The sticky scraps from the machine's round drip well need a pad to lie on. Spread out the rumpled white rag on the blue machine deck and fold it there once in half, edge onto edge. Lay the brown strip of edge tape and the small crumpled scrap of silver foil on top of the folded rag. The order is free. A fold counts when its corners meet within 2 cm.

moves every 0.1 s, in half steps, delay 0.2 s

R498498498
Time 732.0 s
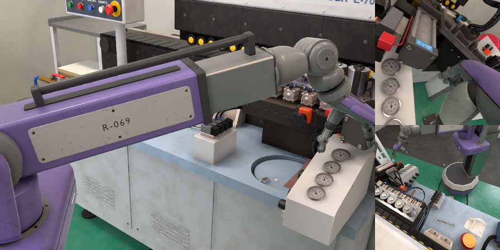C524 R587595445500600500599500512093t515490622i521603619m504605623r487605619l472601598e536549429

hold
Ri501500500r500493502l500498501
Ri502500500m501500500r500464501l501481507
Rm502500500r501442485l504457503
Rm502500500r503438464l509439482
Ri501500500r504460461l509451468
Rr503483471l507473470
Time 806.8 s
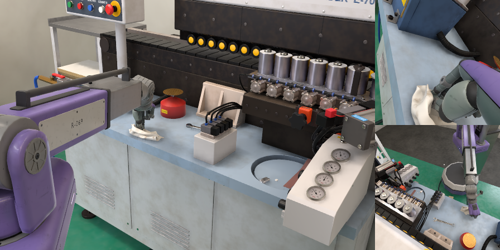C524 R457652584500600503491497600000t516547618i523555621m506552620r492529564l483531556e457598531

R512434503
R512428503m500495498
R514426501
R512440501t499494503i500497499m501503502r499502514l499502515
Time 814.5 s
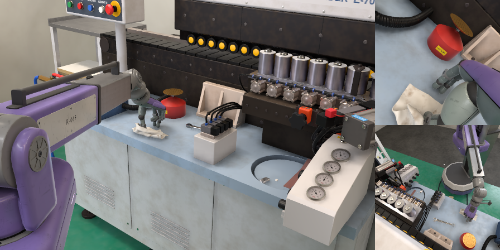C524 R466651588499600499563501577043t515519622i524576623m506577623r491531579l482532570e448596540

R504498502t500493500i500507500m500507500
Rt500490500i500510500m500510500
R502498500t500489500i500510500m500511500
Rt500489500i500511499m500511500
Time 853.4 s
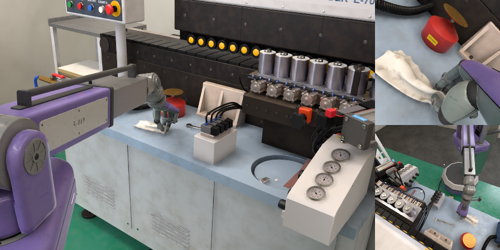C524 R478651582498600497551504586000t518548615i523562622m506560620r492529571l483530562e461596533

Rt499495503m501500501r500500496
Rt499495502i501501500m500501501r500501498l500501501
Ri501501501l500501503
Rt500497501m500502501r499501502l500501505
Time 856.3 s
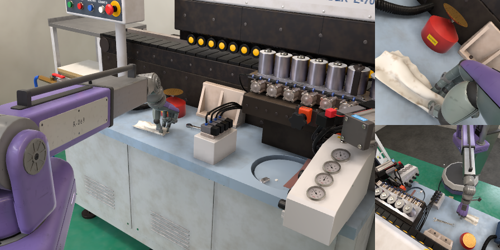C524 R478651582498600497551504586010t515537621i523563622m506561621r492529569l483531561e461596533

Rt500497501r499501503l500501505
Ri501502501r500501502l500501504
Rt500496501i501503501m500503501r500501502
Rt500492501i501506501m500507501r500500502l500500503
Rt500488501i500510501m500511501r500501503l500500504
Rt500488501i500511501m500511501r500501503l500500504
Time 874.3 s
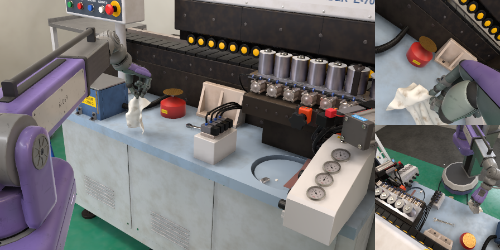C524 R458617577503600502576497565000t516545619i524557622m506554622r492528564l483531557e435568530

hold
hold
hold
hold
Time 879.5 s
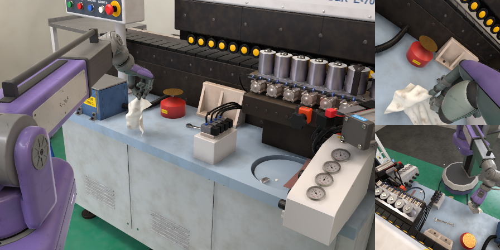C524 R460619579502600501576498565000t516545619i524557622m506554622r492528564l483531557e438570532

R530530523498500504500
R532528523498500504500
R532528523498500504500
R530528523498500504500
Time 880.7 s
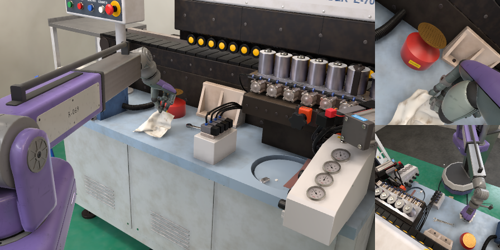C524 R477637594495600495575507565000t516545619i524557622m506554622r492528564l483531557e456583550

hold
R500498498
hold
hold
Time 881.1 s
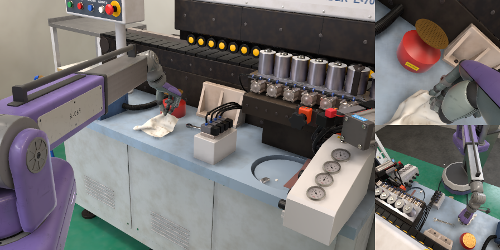C524 R480641596494600494575509565000t516545619i524557622m506554622r492528564l483531557e459585554

hold
R503504488500500502500
R508510479500500504500
R511514473498500504500
R509514475496500504500
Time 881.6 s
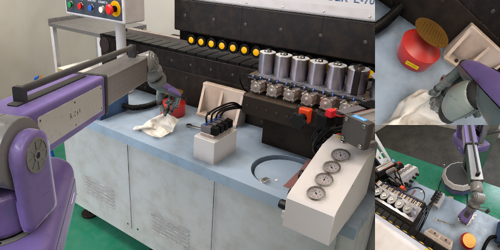C524 R480641595493600494575509565000t516545619i524557622m506554622r492528564l483531557e459586553

R509516475496500504500
R508514477496500504500
R506508484498500504500
hold
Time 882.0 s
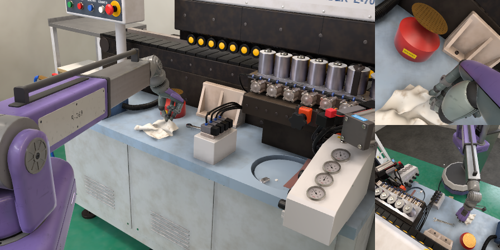C524 R482645590491599491575513565000t516545619i524557622m506554622r492528564l483531557e462588550

hold
hold
R506506503
R514514505
R521518508
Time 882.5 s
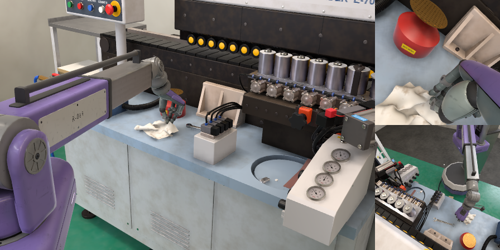C524 R483646589489599490575514565000t516545619i524557622m506554622r492528564l483531557e463589548

R523514508
R525510509
R523508510
R515504508
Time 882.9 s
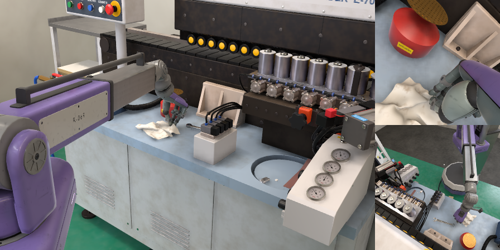C524 R486649591489599490575514565000t516545619i524557622m506554622r492528564l483531557e466591550

hold
hold
hold
hold
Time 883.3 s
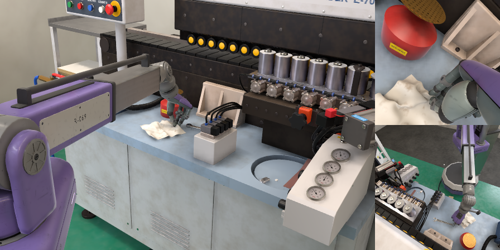C524 R489650592489599490575514565000t516545619i524557622m506554622r492528564l483531557e469593552

R491484493507502493500
R483472488511504487500
R475464485514504481500
R473468485516504482500
R469472485516504480500
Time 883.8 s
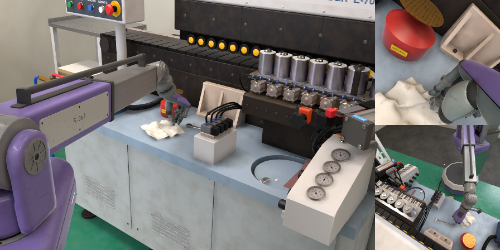C524 R488648592493600494576509564000t516545619i524557622m506554622r492528564l483531557e466592549

R468476481516506480500
R464482480516506478500
R462490480516508478500
R460496482516508478500
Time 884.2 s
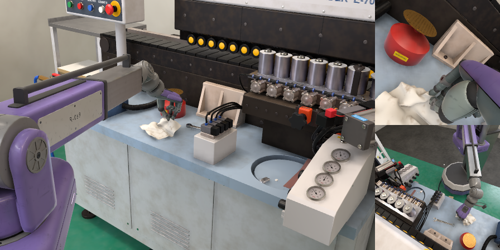C524 R483642589507600505578492562000t516545619i524557622m506554622r492528564l483531557e455591542

R460500482516508478500
R460506482516506480500
R466510482514506481500
R477508488509504487500
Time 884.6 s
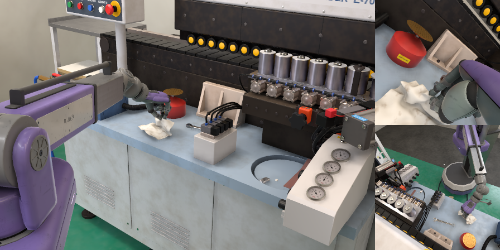C524 R475641586522596515579473556000t516545619i524557622m506554622r492528564l483531557e441596535

hold
hold
hold
hold
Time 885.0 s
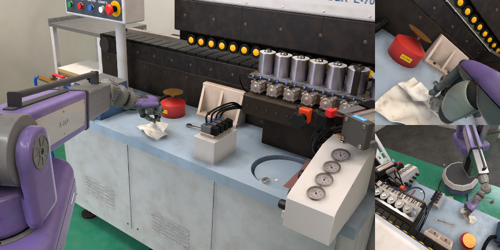C524 R471642584531593521577462552000t516545619i524557622m506554622r492528564l483531557e434601531

hold
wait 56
R488502495505500494500
R477508490509502487500
R469512485512502483500
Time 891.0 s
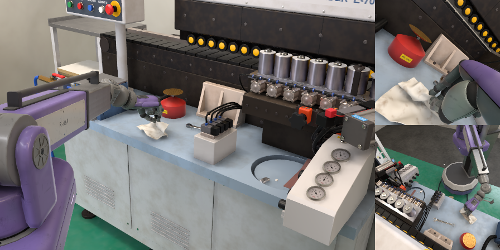C524 R471643584532593521577462551000t516545619i524557622m506554622r492528564l483531557e434601531

R469514485510502483500
R473514487510502485500
R475516487510500485500
R479514488509500487500
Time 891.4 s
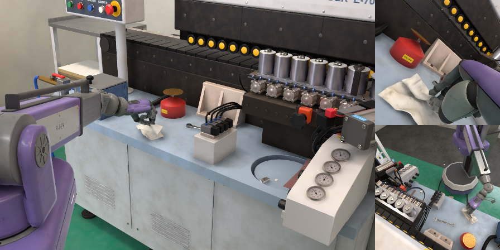C524 R466645581541587526573451548000t516545619i524557622m506554622r492528564l483531557e427607528

R479514488507500489500
R487508493505500492500
R494504497
hold
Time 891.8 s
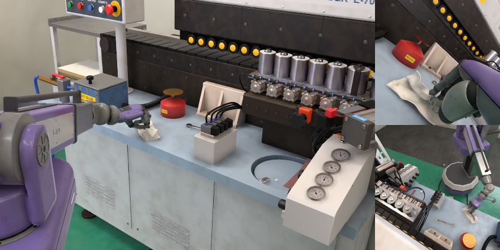C524 R461648580549582531568442545000t516545619i524557622m506554622r492528564l483531557e421614525

hold
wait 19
R494498499502506498500
R488498501503512494500
R484498502503514494500
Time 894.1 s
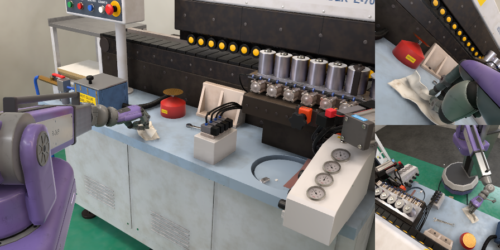C524 R461648580549581532568441544000t516545619i524557622m506554622r492528564l483531557e420615524

R484500502505514494500
R486502501505514494500
R486506501503512494500
hold
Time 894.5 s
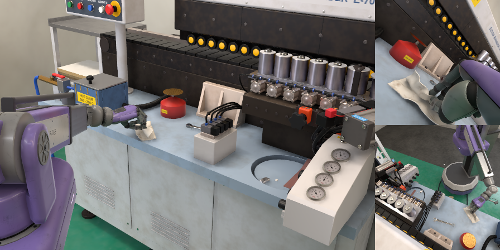C524 R459648580555579529569438537000t516545619i524557622m506554622r492528564l483531557e415617528

R496500500500502498500
hold
hold
hold
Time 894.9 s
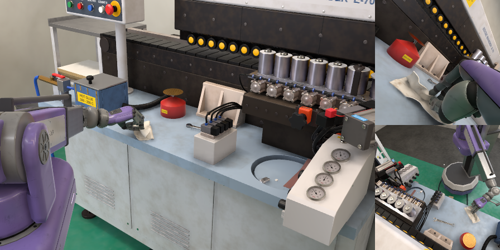C524 R457649580558577527569436533000t516545619i524557622m506554622r492528564l483531557e412620530

hold
hold
R504500500
hold
hold
hold
hold
R500498498
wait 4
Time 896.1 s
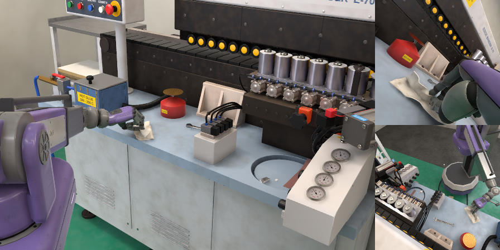C524 R457649580558577527569436533000t516545619i524557622m506554622r492528564l483531557e412620530

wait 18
R510498505500492502500
R517496510498482504500
R523496512498476504500
R519496512498476504500
R513498507500484504500
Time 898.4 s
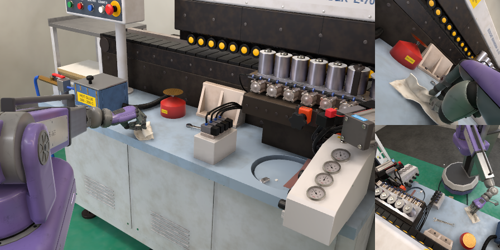C524 R459649582555578530567437539000t516545619i524557622m506554622r492528564l483531557e415619529

hold
hold
hold
hold
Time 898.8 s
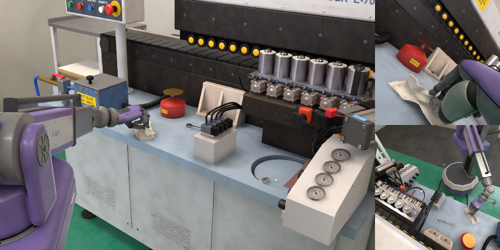C524 R461649584551579535565439545000t516545619i524557622m506554622r492528564l483531557e420618527

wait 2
R504496500
R506494503t500508497i498492498m500496498r499501501l500500502
R508492503t500499500i499498499m500502499r499501506l501499505
R506492503t499494502i500501500m500504500r499502511l500499509
R506494501t499488503i500505501m501508501l500500507
R504494500t499491503i500503501m501505502r500502506l500501505
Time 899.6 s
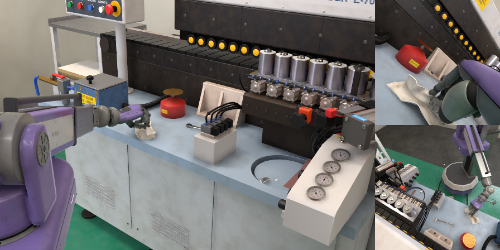C524 R462648584551579535565439545000t516544619i524557622m506554622r492529566l483531558e421617527

R494484495t499493501i500504501m500504501r500501503l500501503
R485472488t500498500i500501500m500501500r500501503l500502506
R481466486500498502500t500496500i500504501m500504500
R485466486498498504500t500499500i500501500m500501500l500501502
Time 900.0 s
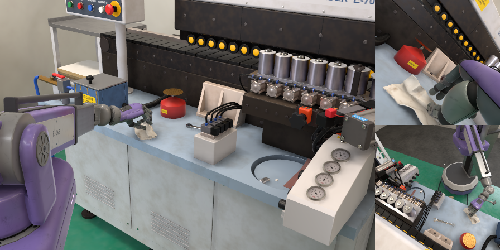C524 R462647584551579535565439545012t515534622i524560622m507561623r492531576l483531566e421616527

R491464491491500513500t500496500i500504500m500504500l500500501
R494464495484502522500t500499500i500501500m500501500
R498464498479500530500t500496500i500505500m500504500l500500501
R498464498479500532500t500499500i500502500m500501500
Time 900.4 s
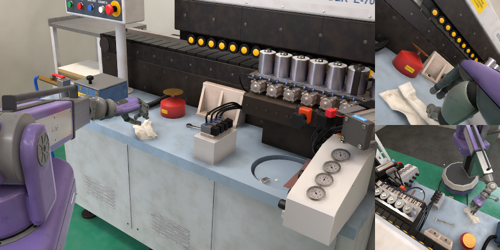C524 R459641582549580534566440546016t515532622i524563623m506563623r491532579l482532570e419609525

R500462498479500532500t500496500i500504500m500504500
R498462498479500530500t500499500i500501500m500501500
R500464498479500530500t500496500i500503500m500503500
R500466498481500528500m500502500
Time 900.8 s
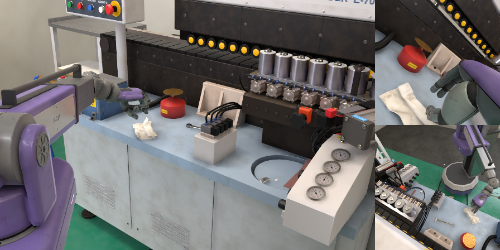C524 R458634581530593520577464553023t515529622i524567623m506567623r491532579l482532570e423593528

R500476500486500519500
hold
hold
hold
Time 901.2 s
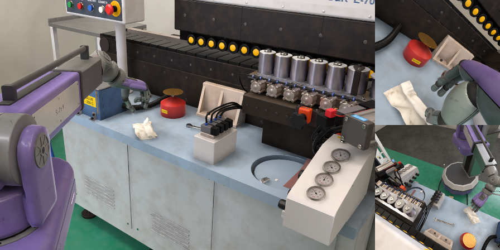C524 R457629581513599508581485556029t515525622i524570623m506570623r491532579l482532570e429581532

R509506507498484502500t500502500i500499500m500498500
R516514518496470504500t501505499m500498499
R522518524495462506500t502515496i499494499m500492498r500499496l500500498
R522518524493462505500t500502500i500498500m500497500r500500499l500500501
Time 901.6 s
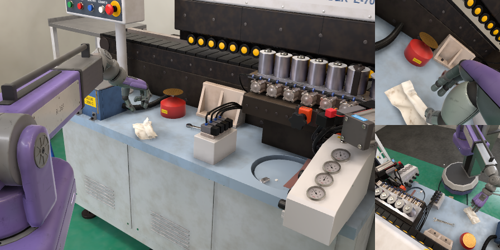C524 R457629581511599507579487559029t515525622i524570623m506570623r491532579l482532570e430581533

R522518524494462503500t500500501i500497500m500498501
R522518524494460503500t499497502m500499501r500500501
R522516524495460506500i500497500l500501501
R522516524495462506500t500505499i500499500m500497499r500499499l500501500
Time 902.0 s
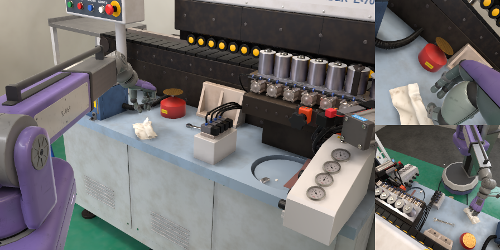C524 R461633586507600504562492578019t515532621i524566623m506565623r491532578l482532570e440583535

R521516526496462504500t502517494i499492499m499491497r500499496l501500498
R521518526496462504500t500502500i500499500m500497500r500500499l500500501
R522518524493460505500t499499502i500497500m500498501l500500501
R522518524493462505500t499497501m500501500
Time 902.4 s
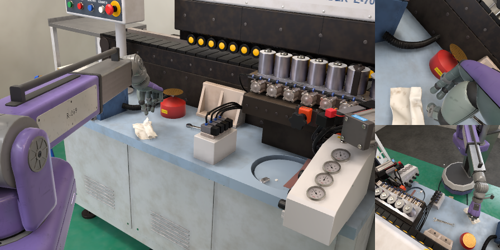C524 R465637591504600502539497592011t516536620i523563623m506561622r492531578l482532570e451585539

R518520522493464505500t502514494i499492498m500493497r500499497l501500498
R512524517496468504500t500501500i501500500m500499500r499500500l501500501
R507532509498480502500t500496501i500501500m500502501r500500501
R500534504t500504498i499497499m500499499r500500499l501500500
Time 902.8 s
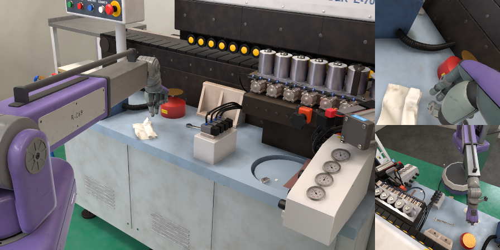C524 R468640596501600498517502598007t515537621i523560622m506559622r492532578l482532570e462587545

R492530497t499496502i500503501m500501501r500500501l500501501
R484522494i501500500r500500499
R477512492t499494503r500500501
R473502491t500498500i500501500
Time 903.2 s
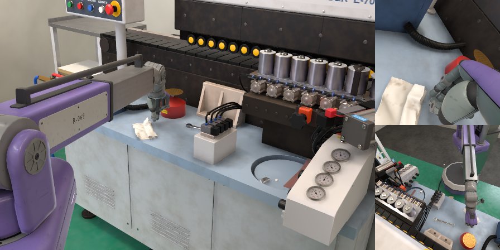C524 R469647598500600496505504600000t516543619i523557622m506556621r491531577l482532570e465592547

R473498491t502512495i499497499m500495497r500499497l501500498
R477498492t503518493i498494499m499492496r500499496l502499496
R481502494t503519492i498492498m499491496r500499496
R482506494t502514493i499493498m499493497r500499496l502499496
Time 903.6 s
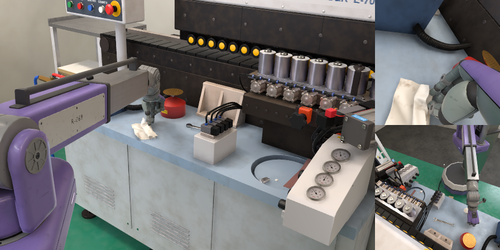C524 R464649596500600496506504600004t515539621i524559622m506557622r491531578l481532570e460594546

Rt501510495m500494498r500499496l502499496
Rt500505498i500496499m500497499r500499496
Rt500501500i500498499m501499500r500499496l501499496
Rt500499501i500499500m500500501r500499496l501499496
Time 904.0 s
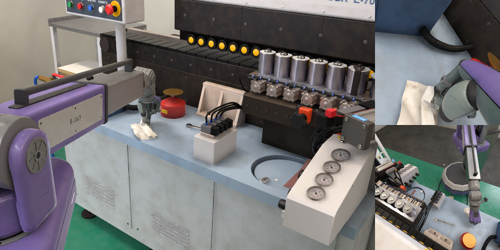C524 R461650595500600496506504600000t516549618i523557622m505552620r492530574l483531565e457595545

Rt499498501m500501501r500499496l500500497
Rt499498502i500501500m500501501r500500496l500501499
Rt499497502r500501498l500501502
R498498500r500501500l500501504
Rt499497501r500501503l500501505
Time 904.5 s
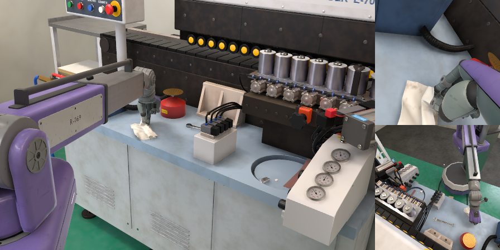C524 R461650595500600496506504600000t516546620i524557622m506553622r492529568l483530559e457595545

Rr499501503l500501505
R500498498t499498501m500501501r499501503l500501505
Rr500500502
Ri500501500r500500502l500500503
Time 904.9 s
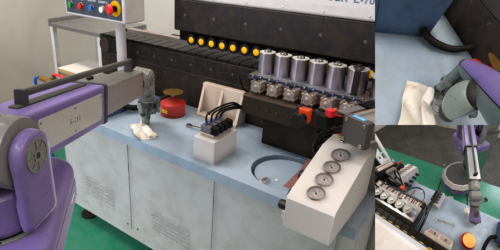C524 R460650596500600496506504600000t516544621i524558622m506554622r492530572l483531564e457595545

Rl500500503
R506492499t500499500r500500501
R516482502t500497500m500502500r500500501l500501502
R520472500500502500500t500494500m500504500r500501502l500501502
R517470496502510500500t500491501i500504501m500508500l500501502
R509470487504516500500t500495500i500501500m500503500l500501502
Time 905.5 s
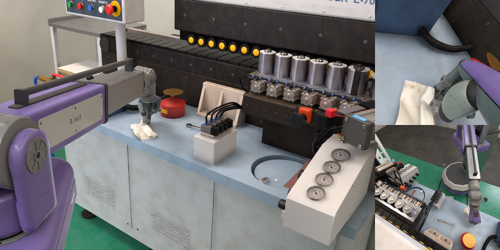C524 R462649596500600496506504600000t515542622i524559622m506555623r492531576l482531568e458594545

R504472482504520498500t500495500i500504501m500505500
R502474480504522498500t500498500i500501500m500502500
R500476478506524499500t500495500i500505500m500505500
R500480476506526499500t500497500i500503500m500503500
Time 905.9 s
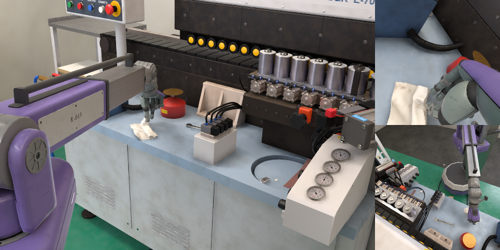C524 R464644594500600498515502599011t515535622i524561622m506561623r492532578l482532570e458590542

R499484474504526498500t500494500i500506500m500505500
R497488474502526498500t500498500i500502500m500502500
R497494474502526498500t500495500i500504500m500505500
R495498471502528498500t500497500m500502500
